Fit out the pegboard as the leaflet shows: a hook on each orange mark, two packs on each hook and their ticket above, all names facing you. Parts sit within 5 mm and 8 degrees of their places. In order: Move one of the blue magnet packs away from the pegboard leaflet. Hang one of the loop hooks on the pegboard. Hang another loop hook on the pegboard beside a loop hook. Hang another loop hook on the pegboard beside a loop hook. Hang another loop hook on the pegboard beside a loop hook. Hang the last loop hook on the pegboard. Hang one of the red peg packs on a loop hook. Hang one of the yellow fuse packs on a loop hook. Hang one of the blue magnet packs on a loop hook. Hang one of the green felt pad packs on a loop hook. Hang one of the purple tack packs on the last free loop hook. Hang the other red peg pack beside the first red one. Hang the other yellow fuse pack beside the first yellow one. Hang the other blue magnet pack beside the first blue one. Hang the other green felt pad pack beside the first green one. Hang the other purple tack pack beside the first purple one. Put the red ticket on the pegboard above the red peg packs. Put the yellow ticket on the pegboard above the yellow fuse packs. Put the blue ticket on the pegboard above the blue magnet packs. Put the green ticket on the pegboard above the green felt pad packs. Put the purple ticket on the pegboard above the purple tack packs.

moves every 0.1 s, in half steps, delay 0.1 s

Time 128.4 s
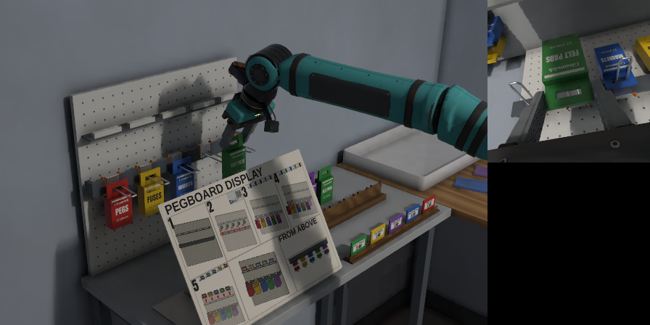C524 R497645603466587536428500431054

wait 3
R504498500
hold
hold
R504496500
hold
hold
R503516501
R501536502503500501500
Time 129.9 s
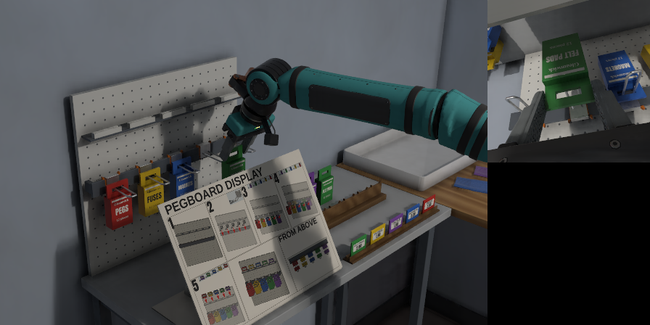C524 R497653604465586537428501431054

R481530524501500502500
R476514528
R470504534
R462498540
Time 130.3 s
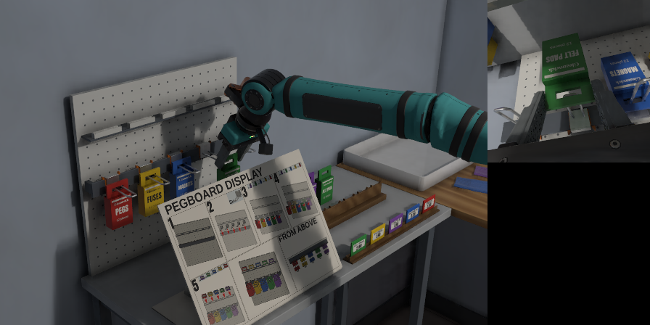C524 R494658607464586538428500431054

R454498549
R451498553
R455500548
R464502539
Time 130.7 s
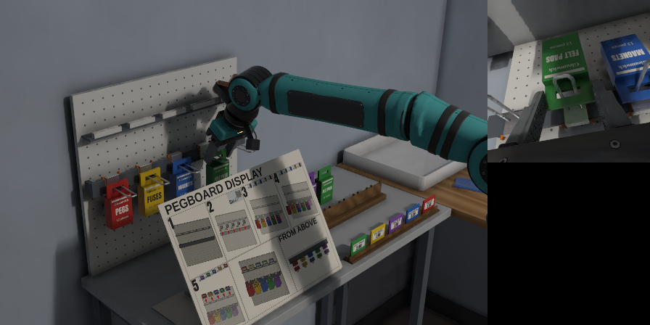C524 R486658615465586537428500431054

R477500525
hold
hold
hold
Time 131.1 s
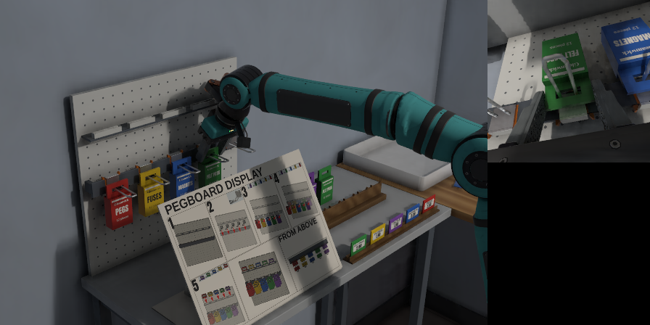C524 R482659619464586538428500431054

hold
R503498501500500500518
hold
hold
hold
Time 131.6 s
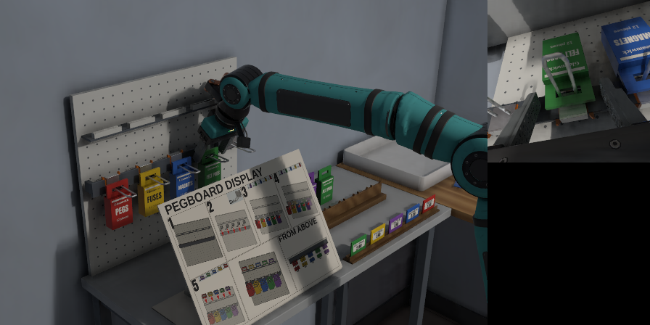C524 R482659619464586538428500431072

R505494497
R509480491
R518464483
R532446479
R548438479
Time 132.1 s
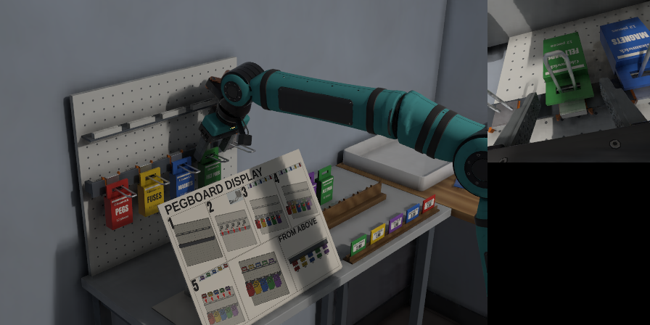C524 R483657618464586538428500431072

R575444492500502500500
R600458508
R620476525497504499500
R629492537
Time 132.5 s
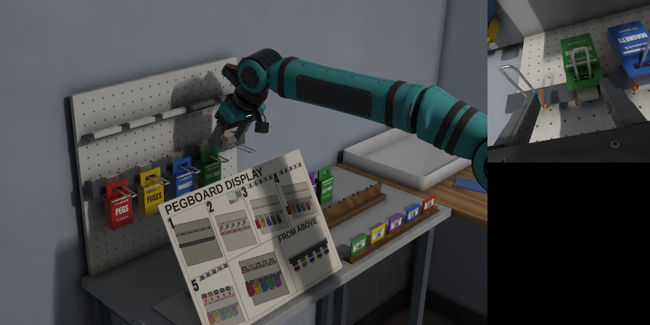C524 R493649616465585538427500431072

R631508545
R631520550499502498500
R629532552
R626542551499504498500
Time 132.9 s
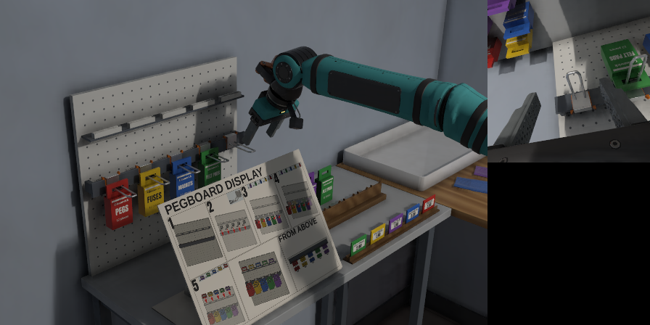C524 R515650624465586537426500432072

R619556545
R611572538
R595590520
R576604502
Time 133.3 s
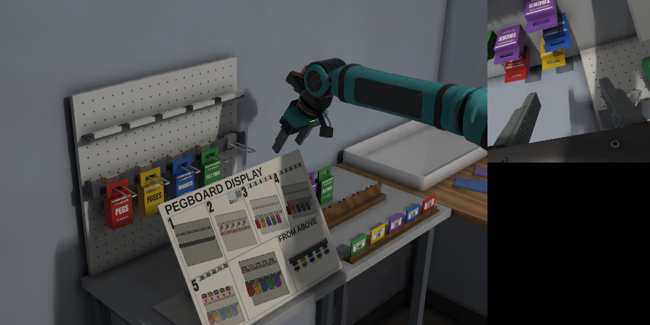C524 R533659631466586537426499433072

R553602485
R535596477
R524576480
R516556487
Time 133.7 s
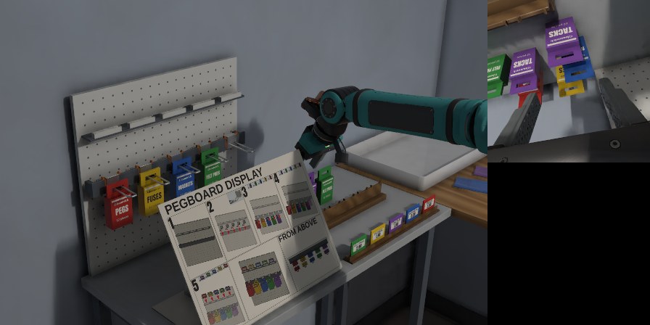C524 R541676630466586537425500433072

R510532492
hold
hold
hold
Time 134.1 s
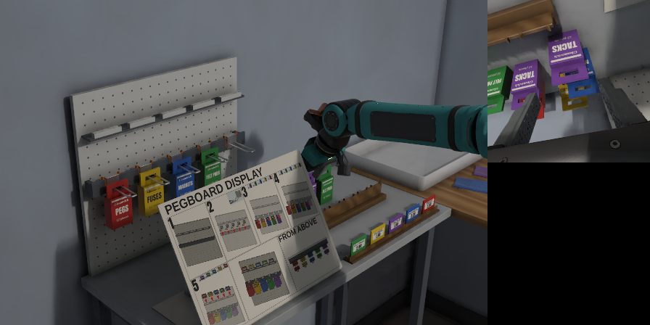C524 R543681629466586537425500433072

hold
R502498499
hold
hold
R499498498
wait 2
R494514506
R488530511
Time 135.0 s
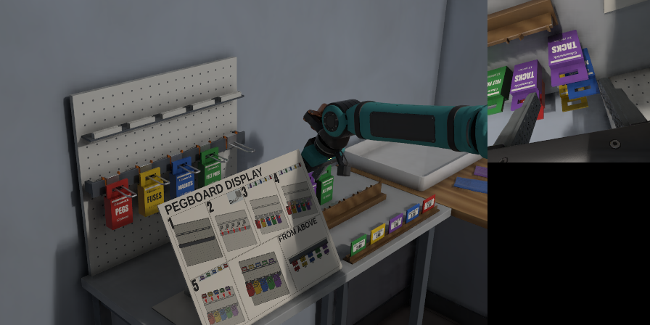C524 R543681629466586537425500433072

R481550520
R476558522
R478554521
R482544517
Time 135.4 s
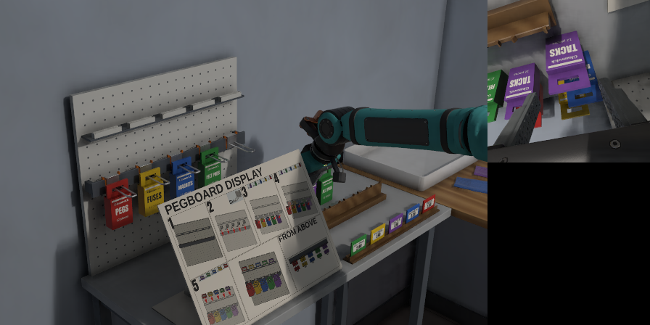C524 R540688631467587537425500433072

R490526510500500500500
hold
hold
hold
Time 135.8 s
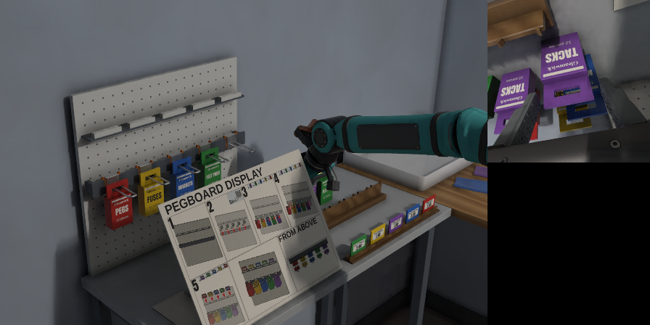C524 R538694634467587537425500433072

hold
R502498499500500500476
hold
hold
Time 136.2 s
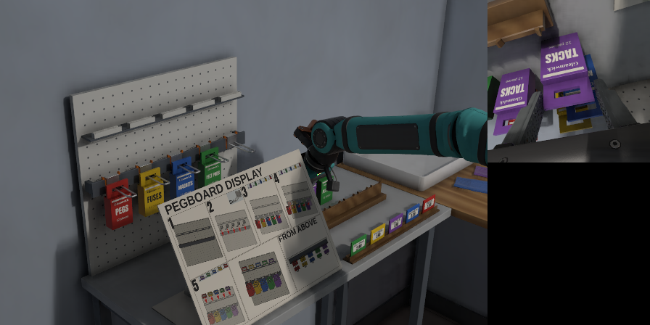C524 R538694634467587537425500433055

hold
R502494499
R502478499500500500492
R502456499
R503424501
R504396503
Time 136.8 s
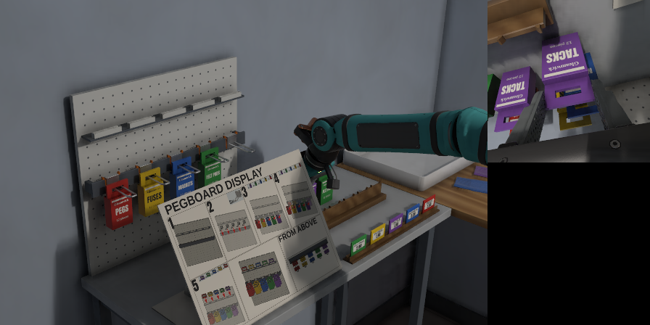C524 R538693634467587537425500433054

R501376502
R495364498
R482362487
R469366476500498500500
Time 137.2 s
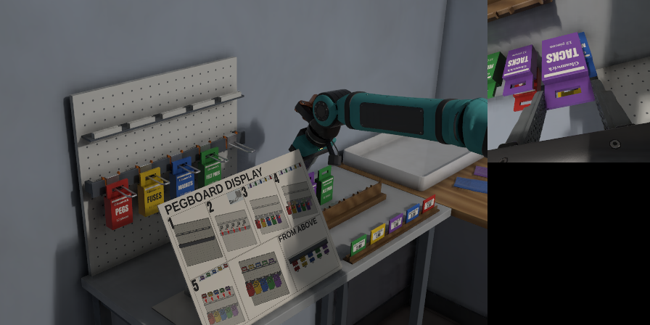C524 R538677634467587537425500433054

R454372461
R441382450500496500500
R432394441
R426408438500496500500
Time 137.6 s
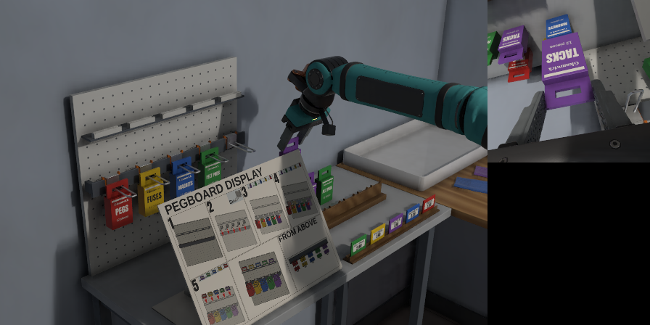C524 R531655630467587537426500433054

R425434445
R428462454
R441490470
R458508479500498500500
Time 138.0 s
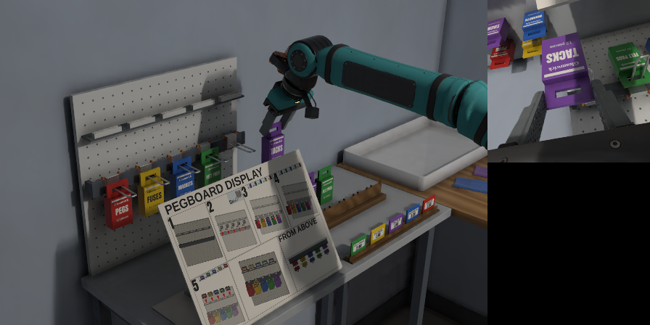C524 R521643622467587536427500432054

R477510487
hold
hold
R502498499
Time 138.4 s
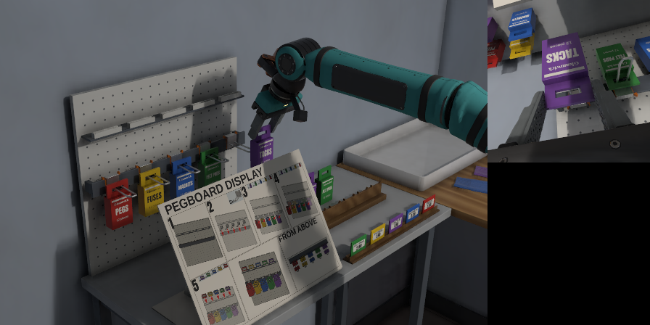C524 R514644618466587536427501431054

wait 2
R501516502501500502500
R499536503
R497554504502500504500
R496562506502500504500
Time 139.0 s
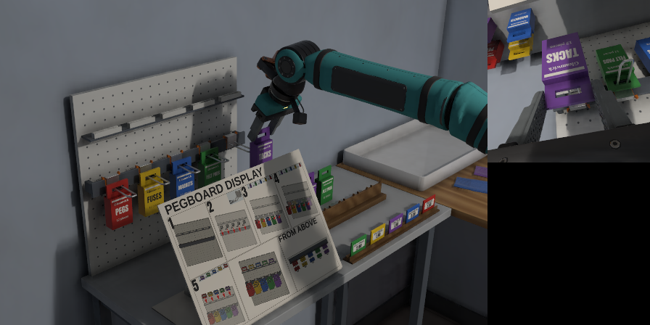C524 R514647619466587536428500431054

R490556512
R484546517
R478530523501500502500
R475516526
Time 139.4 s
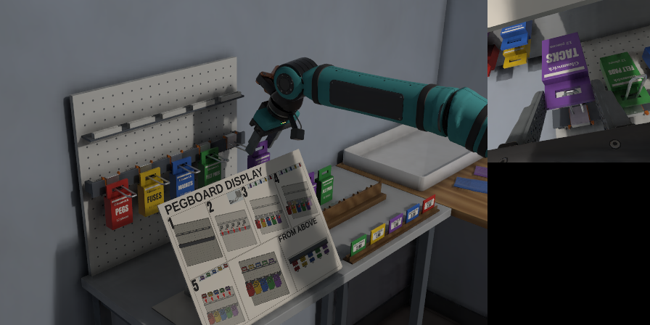C524 R512656620465586537428500431054

R470504533
R463498542
R453498549
R449500553
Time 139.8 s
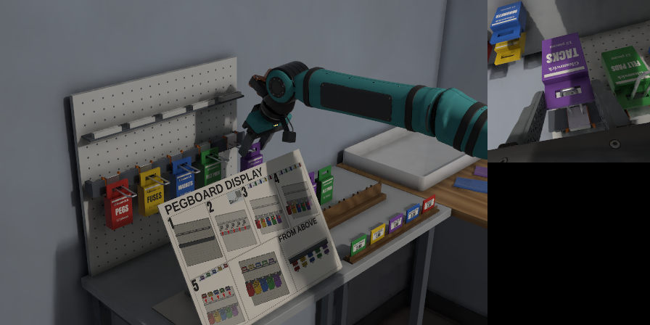C524 R507658626464586537428500431054

R453500549
R462500540
R477500525
hold
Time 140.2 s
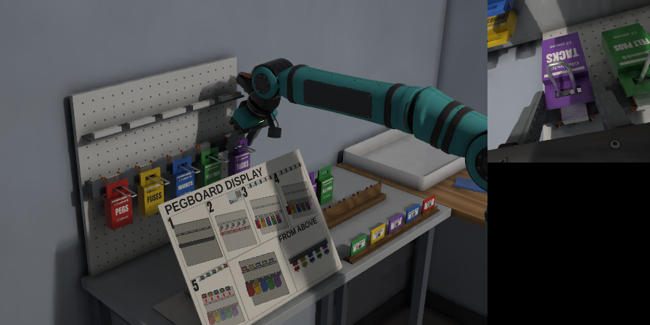C524 R500659633465586537427500431054

hold
hold
hold
R502498499500500500518
hold
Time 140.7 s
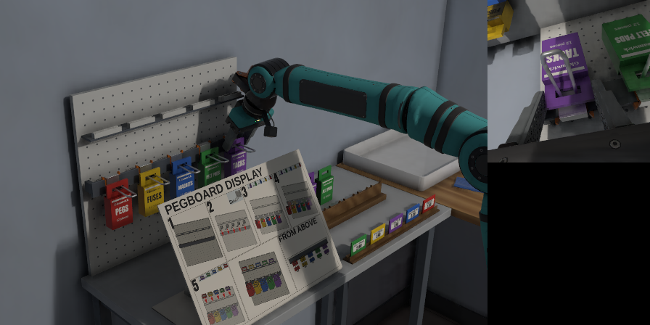C524 R498659635464586537428500431054

hold
hold
R506488495
R512472489
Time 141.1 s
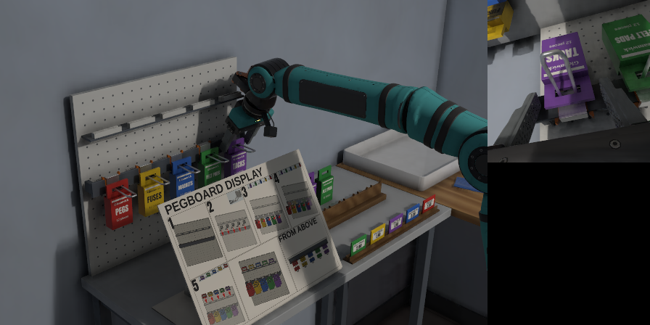C524 R498659635464586537428500431072

R525454483
R538440483
R555442498
R576454521500502500500
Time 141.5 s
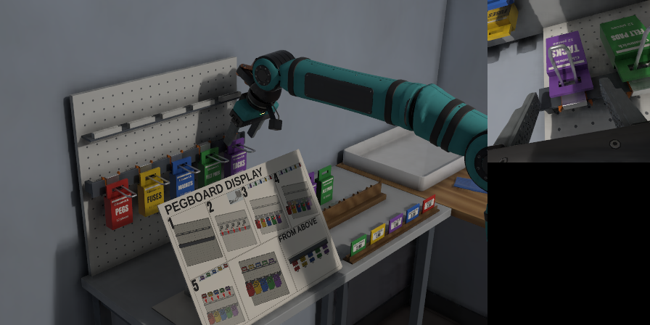C524 R502653633464586537428500431072

R592480547500504500500
R603510568
R603536579500504500500
R599556584499504498500
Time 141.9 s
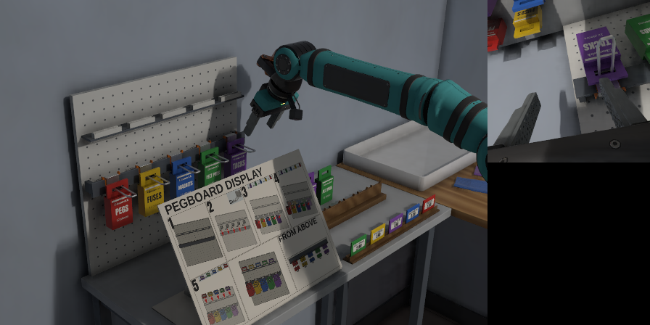C524 R515650640465586537427499432072

R593568582499506498500
R588578580
R585586577
R581590577500504500500
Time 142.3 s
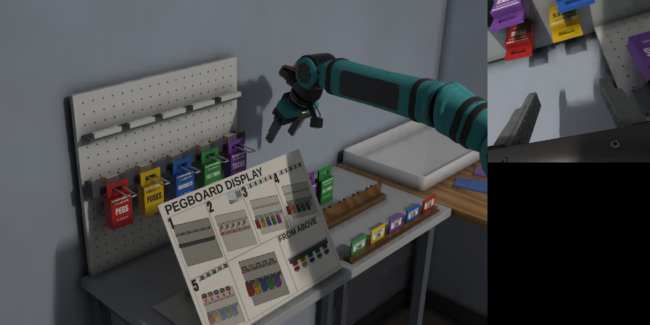C524 R529661653466586538425499434072

R573590571502504499500
R562586562
R548572549502504499500
R535556533
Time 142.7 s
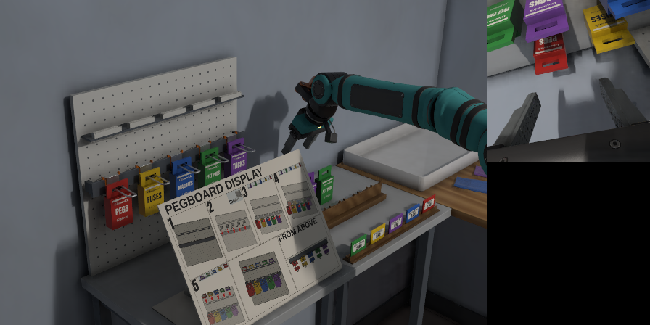C524 R540675665467586538424499435072

R523536519
R512520509
hold
hold
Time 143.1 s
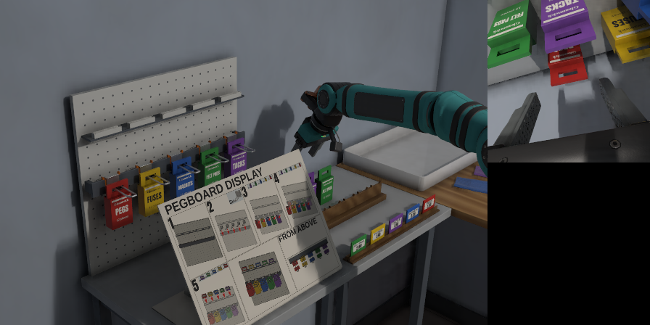C524 R544682668467586539423500436072

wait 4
R501496497
hold
hold
E500494
E500477
E500451
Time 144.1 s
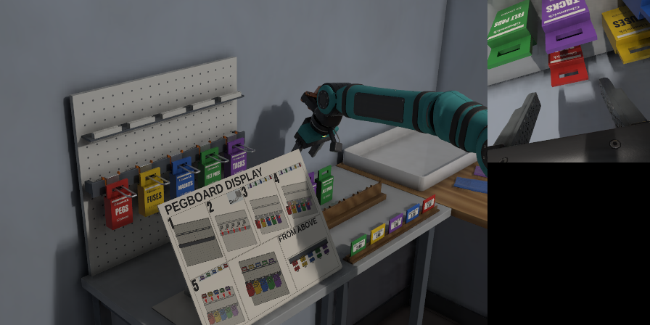C524 R544682668467586539423500436072

E503423
E548437
E597461
E639486
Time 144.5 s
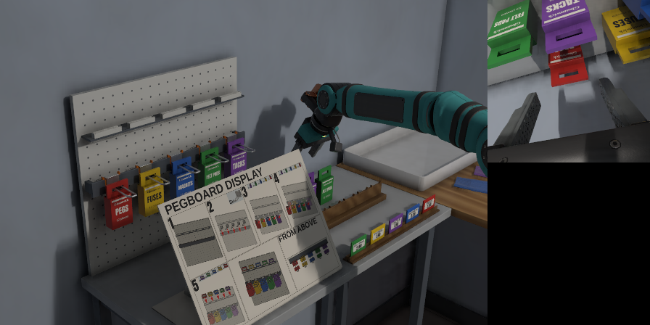C524 R544682668467586539423500436072

E660496
E667499
E663500
E651500
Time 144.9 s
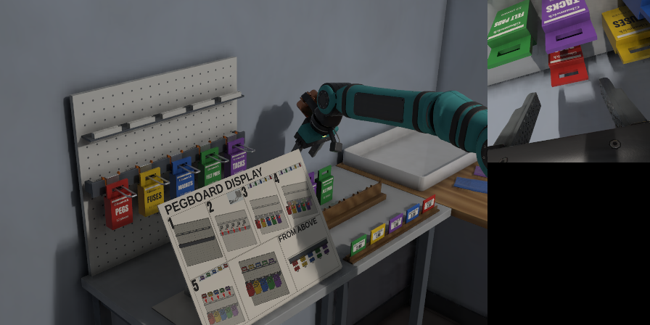C524 R544682668467586539423500436072

E631500
E605500
E573500
E542500
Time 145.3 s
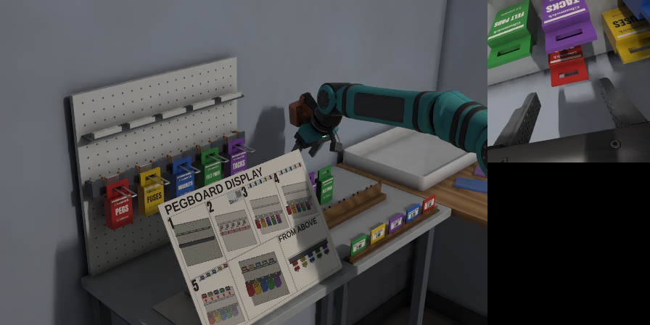C524 R544682668467586539423500436072

hold
hold
hold
hold
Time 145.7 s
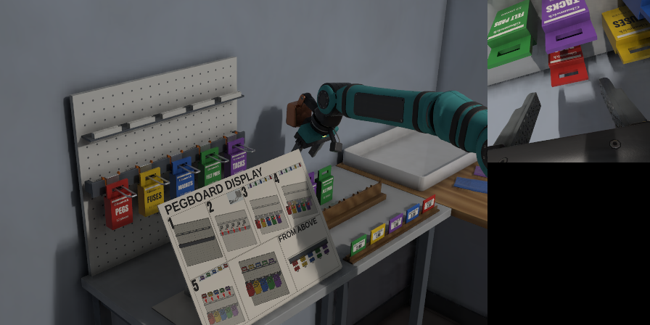C524 R544682668467586539423500436072

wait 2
R493512505
R487530513498500499500
R480548520
R478558523498502499500
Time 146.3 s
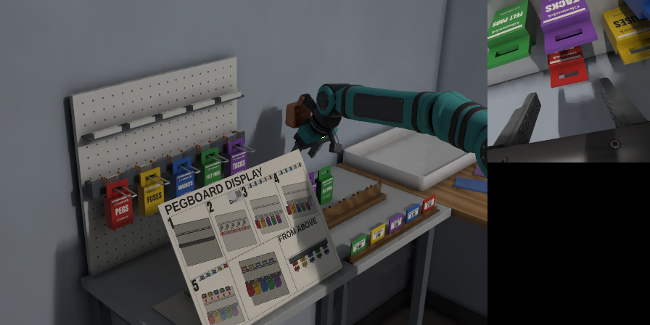C524 R544683669467586539423500436072

R480552520
R484542516
R491526511
hold
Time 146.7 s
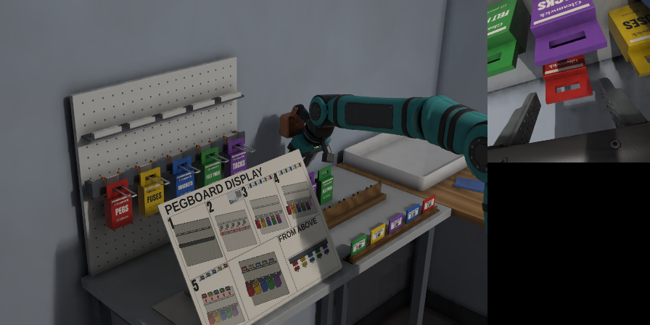C524 R540692673468587538423500437072

hold
hold
hold
R500496497500500500476
hold
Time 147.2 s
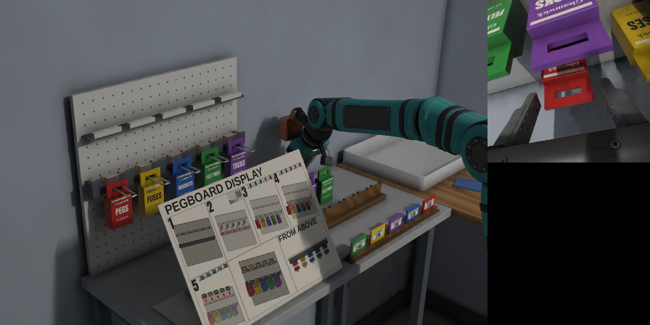C524 R539694673468587539423500437072

hold
R501498498
R501486498
R501466498500500500492
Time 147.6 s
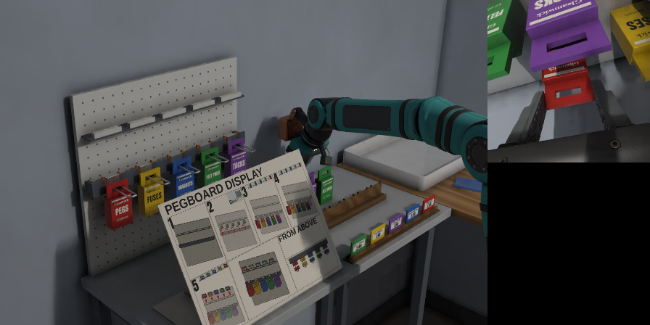C524 R539694673468587538423500437054

R501434493
R501402486
R500380469500498500500
R500368453
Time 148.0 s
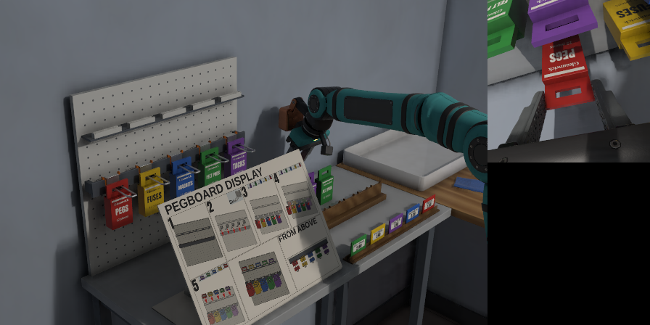C524 R539684672468587538423500437054

R493372432
R486384410500498500500
R476402391
R466424378500498500500
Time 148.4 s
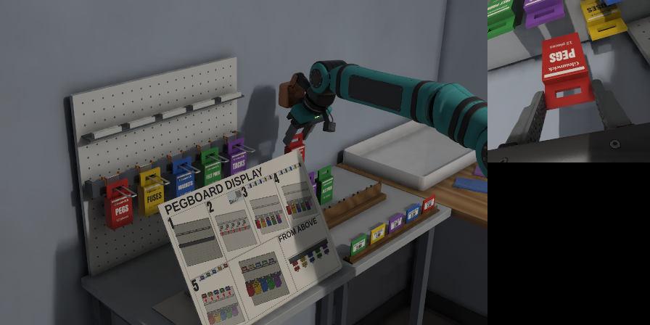C524 R538665662468587538423500436054

R459442369500498500500
R453454366
R448460364500498500500
R445466364
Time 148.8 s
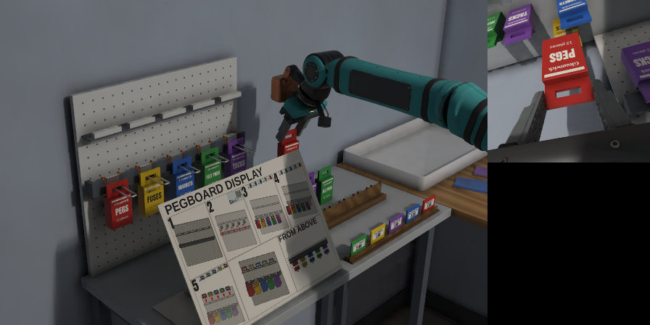C524 R532656642468587538424500435054

R437468367500496500500
R429470371
R419470377
R411472383499498502500
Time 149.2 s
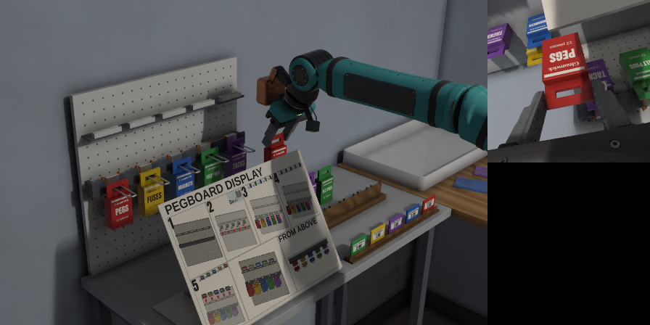C524 R523651624468587538425501434054

R405472387499498502500
R401470392
R397470393499496501500
R397470396
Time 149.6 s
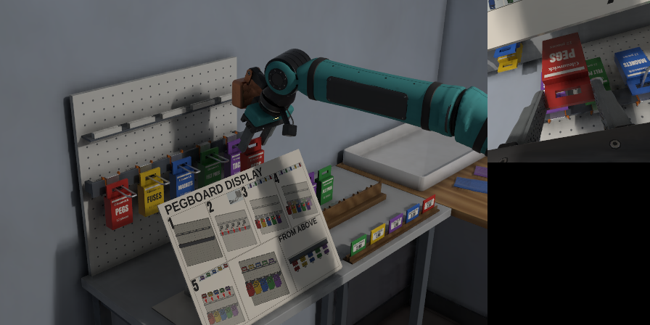C524 R506647604467587538425501434054

R396472397
R396472398
R394472396500498500500
R393474397
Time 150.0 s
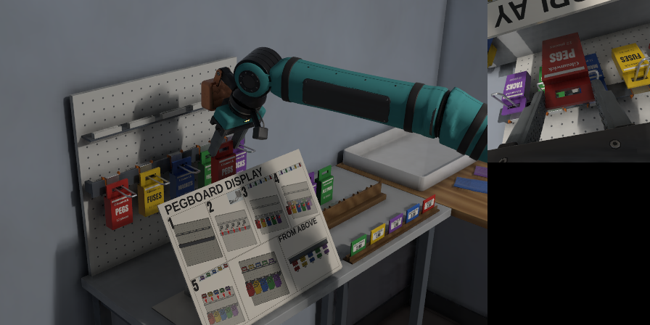C524 R492643590467587537426500433054

R393474397499496501500
R394478400
R391482402
R389492405
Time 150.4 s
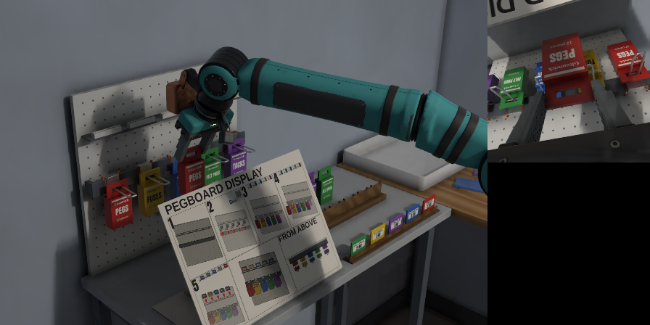C524 R472639572466587537427500432054

R391504414500498500500
R402518429
R419526449
R442530465
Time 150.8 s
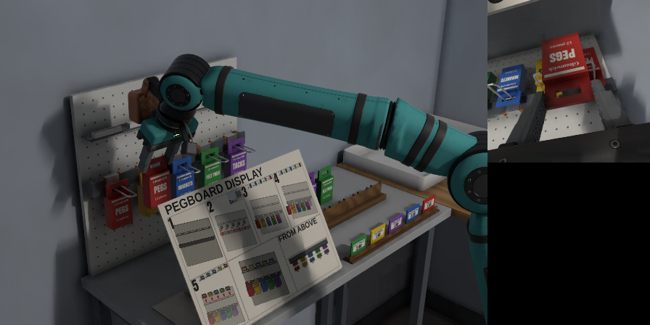C524 R455641559466587536427501431054

R465522478
R484514488
hold
R501500499
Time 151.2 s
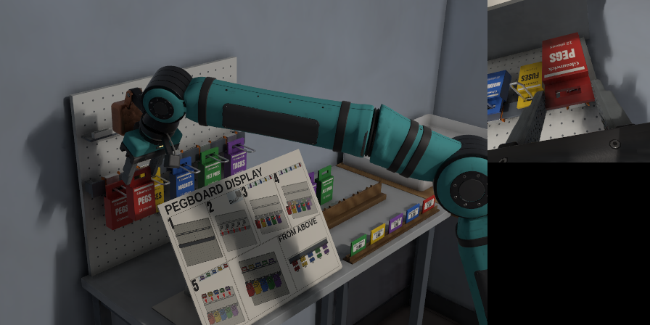C524 R449644556466587536427500431054

hold
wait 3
R507496501
hold
hold
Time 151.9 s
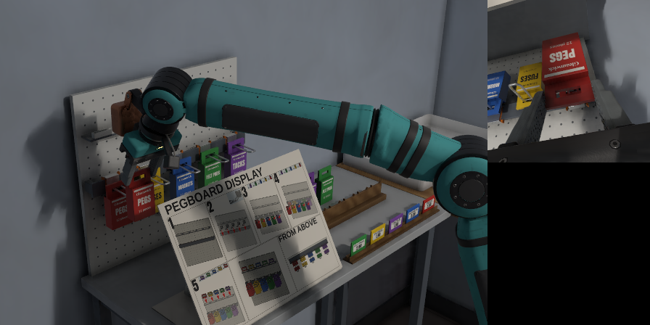C524 R449645556466587536428500431054

hold
R503496500
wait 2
R501512501
R500530503501498501500
R499548504
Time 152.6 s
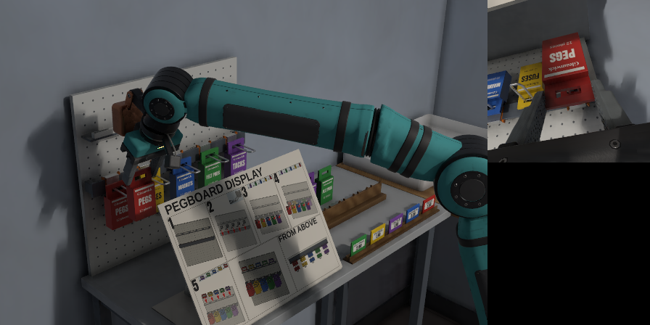C524 R449645556466587536428500431054

R497556506
R494554509501500501500
R487548513
R483532517
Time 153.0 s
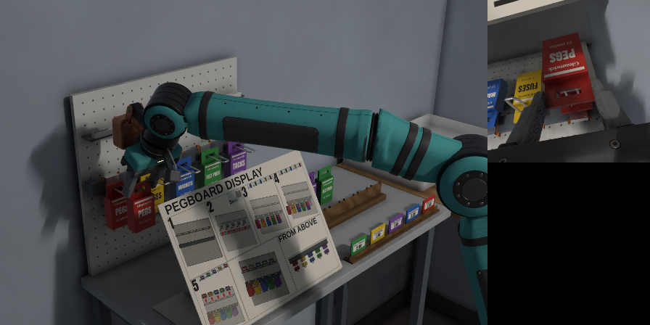C524 R449652557465586536428500431054

R481518523
R476506527
R474500530
R472502529
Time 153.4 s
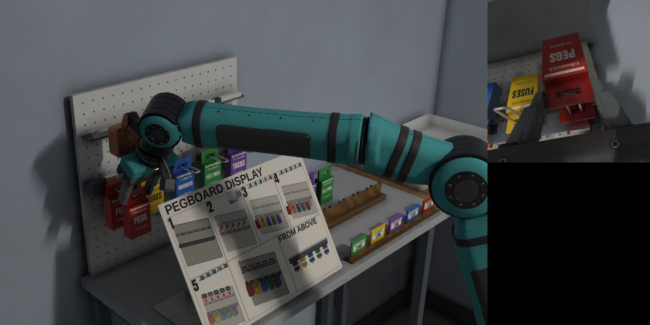C524 R445658560465586537428500431054

R475504526
R485502519
hold
hold
